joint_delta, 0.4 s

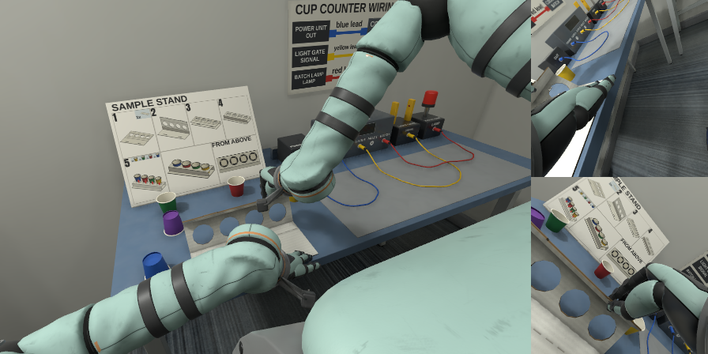R joints 130 22 -127 112 -157 74 -59, 518 4 92, 32 0 -95, 95 1 32, 0, tips 13 33 104, 18 44 106, 2 45 105. L joints 47 45 -62 135 59 -85 72, 330 31 -4, -11 -6 -99, -69 72 4, 25, tips 46 -87 62, 22 -120 81, 3 -129 85. Torso joints 210. Base. Camera 53 185 444, 80 -31 -51, -38 -93 -4

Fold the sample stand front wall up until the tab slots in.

R490491495494495502503500t504529485i497478489m501491496 L510496495488524490504485t500500500i500500500m498513512 T499
